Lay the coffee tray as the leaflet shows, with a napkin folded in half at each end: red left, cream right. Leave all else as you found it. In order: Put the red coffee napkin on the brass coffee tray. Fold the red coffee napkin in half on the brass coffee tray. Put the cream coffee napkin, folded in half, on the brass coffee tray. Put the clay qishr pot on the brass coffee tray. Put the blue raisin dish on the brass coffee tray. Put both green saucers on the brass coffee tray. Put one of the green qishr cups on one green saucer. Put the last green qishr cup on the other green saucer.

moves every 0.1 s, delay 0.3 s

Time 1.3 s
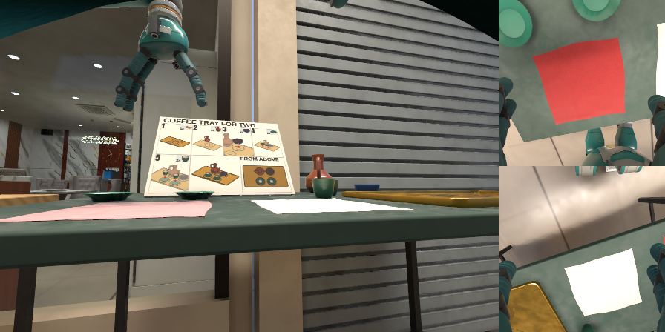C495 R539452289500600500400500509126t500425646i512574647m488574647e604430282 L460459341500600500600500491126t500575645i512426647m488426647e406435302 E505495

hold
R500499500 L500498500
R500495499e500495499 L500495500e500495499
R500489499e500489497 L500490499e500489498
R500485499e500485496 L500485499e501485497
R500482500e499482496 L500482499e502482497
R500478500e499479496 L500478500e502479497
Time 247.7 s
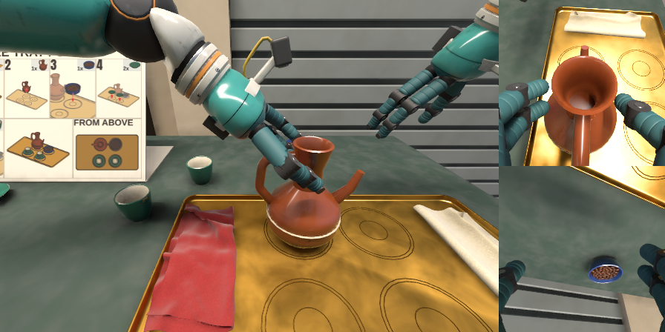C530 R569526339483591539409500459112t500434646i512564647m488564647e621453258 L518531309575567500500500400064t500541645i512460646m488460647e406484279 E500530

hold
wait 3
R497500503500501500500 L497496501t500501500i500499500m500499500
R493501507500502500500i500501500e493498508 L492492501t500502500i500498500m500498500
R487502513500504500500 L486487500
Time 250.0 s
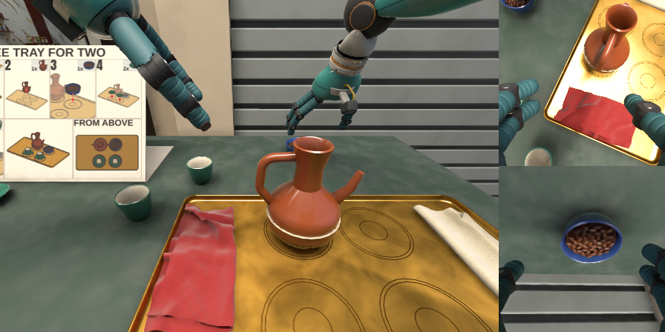C530 R540539370495589546401500489115t500433646i512566647m488566647e586466284 L482512311551584519536499407084t500551645i512450647m488450647e385459267 E500530

hold
hold
hold
R500504502
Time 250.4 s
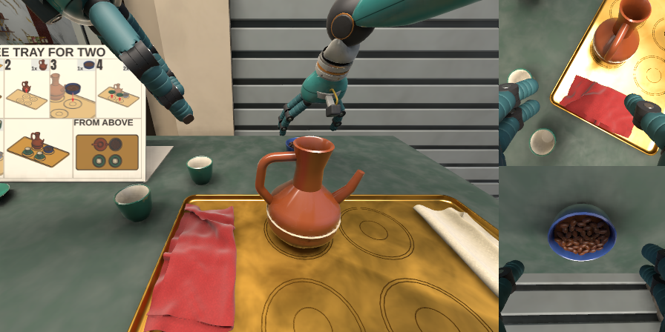C530 R537540373496588547400500492115t500433646i512566647m488566647e580467286 L478510311546586521542500409084t500551645i512450647m488450647e384456266 E500530

R499509503m500501500
R499516505t500504501i500497501m500498501
R499521507t500502500i500498500m500498500
R499523507t500502500m500499500
R499521506t500505501i500497501m500497501
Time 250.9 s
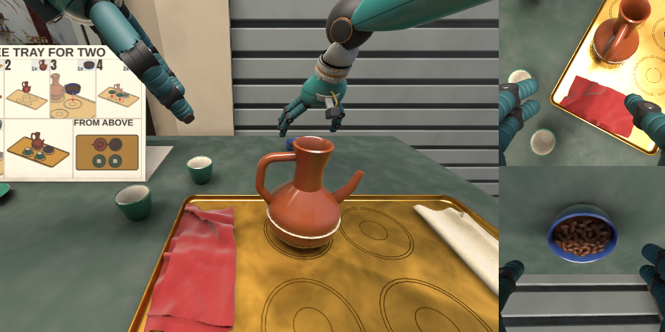C530 R537542373496588547400500492115t500433646i512566647m488566647e579469286 L478510311546586521542500409084t500551645i512450647m488450647e384456266 E500530

R499517505t500501500i500501500m500500499
R500515503t500502500i500498500m500498500
R500510502t500500499i500499499m500500499
R500507500i500500499
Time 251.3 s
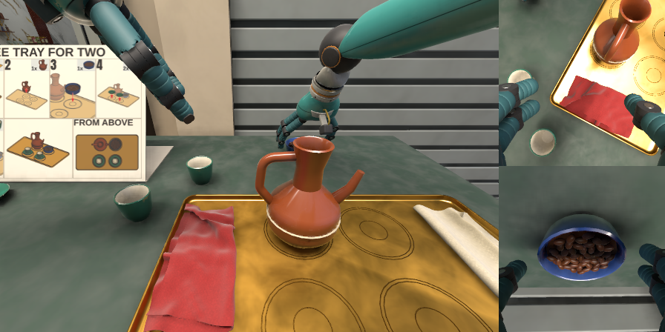C530 R537551376496588547400500492110t500437646i512563647m488565647e573476287 L478510311546586521542500409084t500551645i512450647m488450647e384456266 E500530

R500503500t500505501i500497501m500496501
R500501500t500499500i500499500m500499500
Rt500504501i500495501m500496501
Rt500498500i500501500m500501500
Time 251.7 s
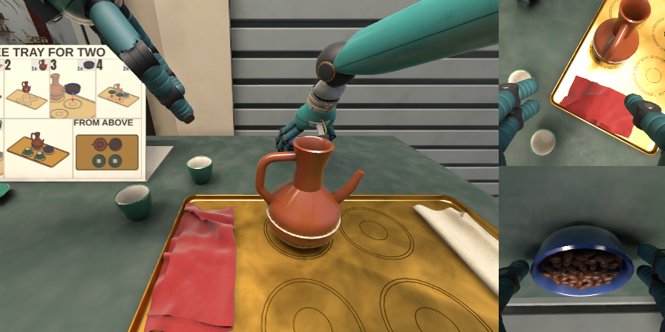C530 R537556377496588547400500492107t500438646i512562647m488563647e570480287 L478510311546586521542500409084t500551645i512450647m488450647e384456266 E500530

Rt500501499i500499499m500499499
Rt500501499i500498499m500498499
hold
Rt500501500i500499500m500499500
Rt500507501i500495501m500495501
Rt500503500i500496500m500495500
Rt500503500i500497500
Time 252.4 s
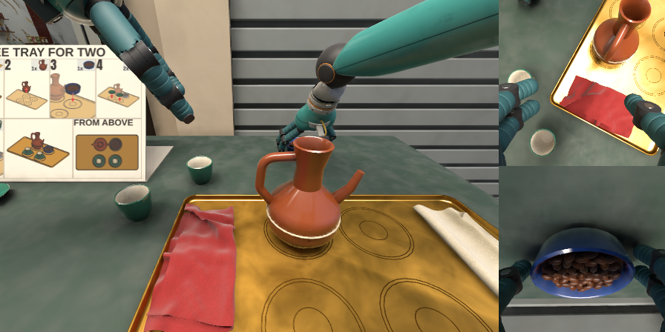C530 R537557377496588547400500492099t500442646i512557647m488559647e570480287 L478510311546586521542500409084t500551645i512450647m488450647e384456266 E500530

Rt500499500m500500499
Rt500507500i500494500m500495500
Rt500499500i500499500m500499500
Rt500506500i500494500m500493500
Rt500511500i500490500m500489500
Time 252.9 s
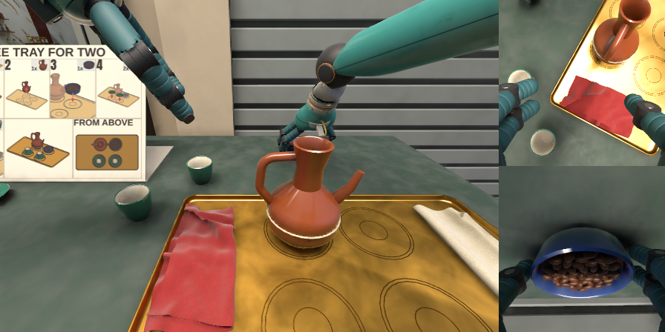C530 R536557377496588547400500492091t500445646i512553647m488554647e570480287 L478510311546586521542500409084t500551645i512450647m488450647e384456266 E500530

Rt500518499i500485500m500485500
Rt500513499i500490500m500488500
Rt500514499i500489500m500487500
Rt500517498i500487499m500485499
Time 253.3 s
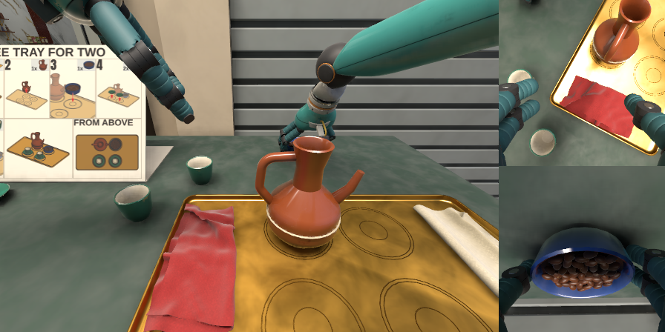C530 R537557377496588547400500492082t500450646i512548647m488550647e570480287 L478510311546586521542500409084t500551645i512450647m488450647e384456266 E500530

hold
Rt500517499i500486499m500484499
Ri500487499
Rt500516499m500486499
hold
Rt500515500i500489500m500487500
Rt500514500m500488500
Rt500513500i500490500
hold
Rt500516500i500488500m500486500
R500499500t500518499i500487499
R500498500m500485499
R501496500
R501494500
R503491498500499500500
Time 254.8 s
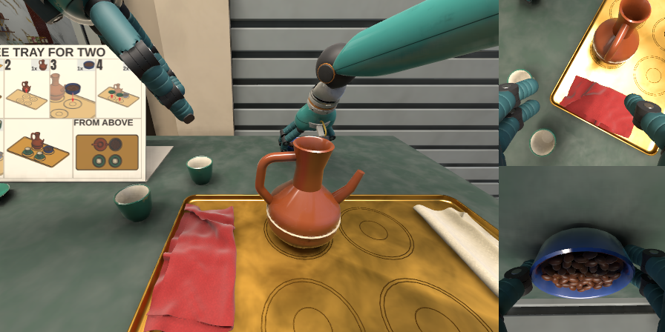C530 R537557377496588547400500492080t500450646i512547647m488549647e570480287 L478510311546586521542500409084t500551645i512450647m488450647e384456266 E500530

R505489495500497500500
R507486491500495500500
R509485488500493500500
R511487486500491500500e528485494
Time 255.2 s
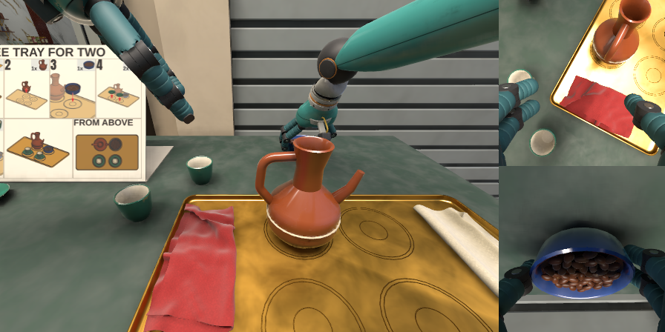C530 R537554377496588547400500491080t500450646i512547647m488549646e572478287 L478510311546586521542500409084t500551645i512450647m488450647e384456266 E500530

R511491485500489501500e527488493
R510494485499487501500
R509497484499486500500
R509499484500485500500
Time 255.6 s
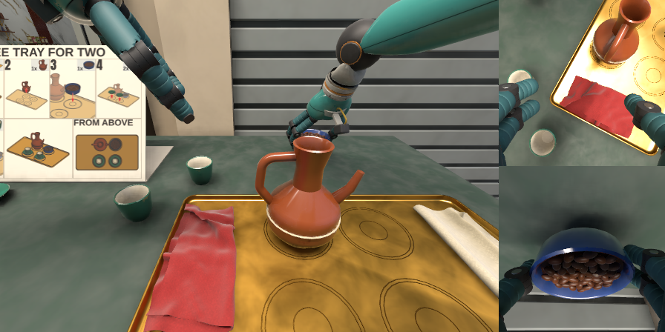C530 R541548372492588547402501481080t500450646i512547647m488549646e583473285 L478510311546586521542500409084t500551645i512450647m488450647e384456266 E500530

R509499484500485500500
R509499484500485500500
R509499485500485500500
R510500485500486500500
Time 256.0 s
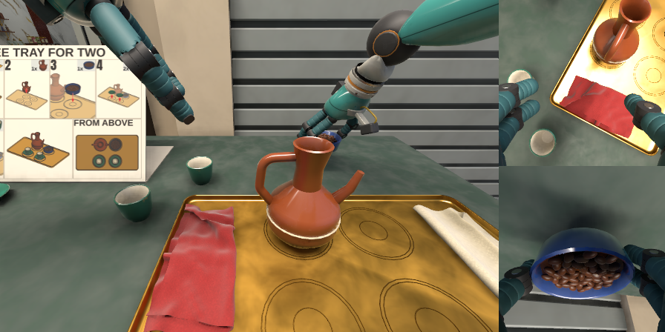C530 R545547365482588543408500461080t500450646i512547647m488549646e594471280 L478510311546586521542500409084t500551645i512450647m488450647e384456266 E500530

R509500485500486500500
R508500484499485500500
R509499484499485500500
R509498484500485500500
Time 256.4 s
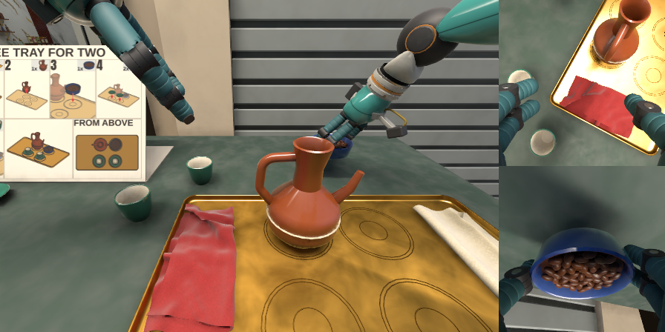C530 R549547358473588539419501441080t500450646i512547647m488549646e603471276 L478510311546586521542500409084t500551645i512450647m488450647e384456266 E500530

R509498484500485500500
R509499484500485500500e511499491
R509499483500485500500e510499492
R509500483500485500500e510502491
